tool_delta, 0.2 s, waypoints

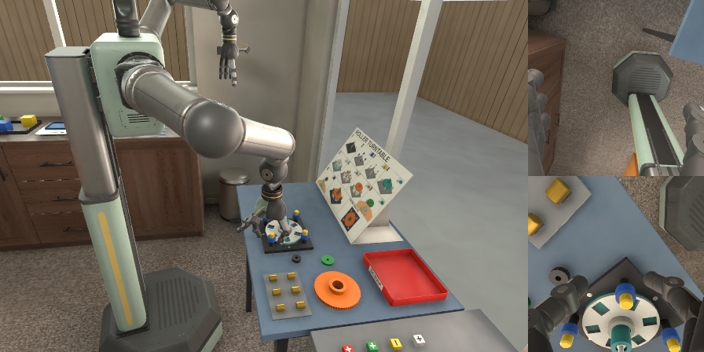R 39 615 729, 0 100 0, -89 0 46, 53, tips 0 -36 145, 23 95 135, 0 34 146, -23 100 132. L -138 280 1366, 0 100 0, 34 0 -94, 126, tips 0 76 145, 23 -74 147, 0 -74 147, -23 -74 147. Base. Camera 696, 2 48 88, 100 -4 0

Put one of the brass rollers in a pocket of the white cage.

R527492503500501518501t500499500i500504496m500501500r500503498 L500500500500500500500 B500500500
